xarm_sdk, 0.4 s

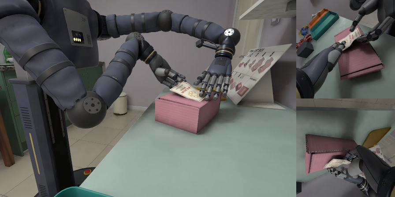R 483 39 920, 88 -38 -29, 7 70 -71, 22, tips 15 29 125, 21 65 126, 4 66 125, -13 65 121, -28 68 109. L 593 79 880, -7 13 -99, 29 95 10, 29, tips 55 -104 74, 27 -143 96, 6 -152 103, -17 -144 97, -40 -122 87. Base. Camera 496 -507 1011, -22 94 -27, 97 24 1
right.set_servo_cartesian([482.9, 39.3, 919.9, -112.0, 39.8, -127.9])
right.set_gripper_position(195)
right.move_thumb(14.8, 28.7, 124.6)
right.move_index(21.0, 65.0, 125.5)
right.move_middle(3.8, 66.3, 125.0)
right.move_ring(-12.8, 64.9, 121.5)
right.move_little(-27.8, 67.6, 109.5)
left.set_servo_cartesian([592.7, 78.5, 879.8, 174.0, -6.3, 163.6])
left.set_gripper_position(258)
left.move_thumb(55.4, -103.7, 74.2)
left.move_index(26.6, -143.5, 96.5)
left.move_middle(5.6, -152.2, 103.2)
left.move_ring(-17.5, -144.4, 97.4)
left.move_little(-39.6, -121.6, 87.1)
base.move(0.0, 0.0, 0.0)

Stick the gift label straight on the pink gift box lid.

right.set_servo_cartesian([456.6, 50.4, 923.0, -112.1, 39.7, -127.9])
right.set_gripper_position(192)
right.move_thumb(14.6, 28.7, 124.6)
right.move_index(21.0, 65.5, 125.3)
right.move_middle(3.7, 66.1, 124.8)
right.move_ring(-12.9, 65.0, 121.4)
right.move_little(-27.6, 67.8, 109.4)
left.set_servo_cartesian([593.3, 78.9, 877.0, 173.0, -6.4, 164.0])
left.set_gripper_position(245)
left.move_thumb(56.3, -103.3, 74.6)
left.move_index(26.4, -143.1, 96.7)
left.move_middle(2.0, -150.0, 105.4)
left.move_little(-40.0, -123.8, 83.6)
base.move(0.2, 0.0, 0.0)
